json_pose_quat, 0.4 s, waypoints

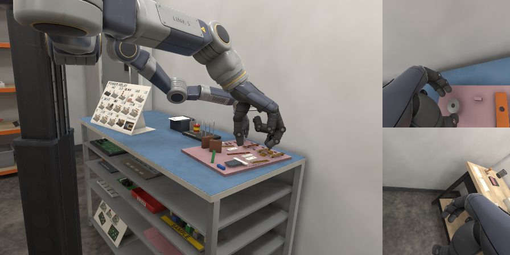R 493 -240 254, 0 0 -100, 100 0 0, 49, tips 15 14 125, 24 79 126, 6 78 125, -10 40 66, -21 40 60. L 630 531 42, 1 0 -100, -38 -92 0, 39, tips 15 -20 124, 23 -74 126, 6 -74 125, -10 -40 66, -22 -39 59. Base. Camera 344 -817 428, 1 97 -25, 100 0 4
{"right": {"position": [0.493, -0.240, 0.254], "rotation": [0.003, 0.707, 0.707, 0.000], "gripper": 0.049, "thumb": [0.015, 0.014, 0.125], "index": [0.024, 0.079, 0.126], "middle": [0.006, 0.078, 0.125], "ring": [-0.010, 0.040, 0.066], "little": [-0.021, 0.040, 0.060]}, "left": {"position": [0.630, 0.531, 0.042], "rotation": [0.001, -0.981, 0.196, -0.005], "gripper": 0.039, "thumb": [0.015, -0.020, 0.124], "index": [0.023, -0.074, 0.126], "middle": [0.006, -0.074, 0.125], "ring": [-0.010, -0.040, 0.066], "little": [-0.022, -0.039, 0.059]}, "base": [0.000, 0.000, 0.000]}

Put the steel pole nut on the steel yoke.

{"right": {"position": [0.492, -0.241, 0.255], "thumb": [0.015, 0.014, 0.124], "little": [-0.022, 0.040, 0.059]}, "left": {"position": [0.629, 0.532, 0.043], "rotation": [0.005, -0.984, 0.180, -0.003], "thumb": [0.015, -0.021, 0.124], "little": [-0.021, -0.039, 0.060]}}
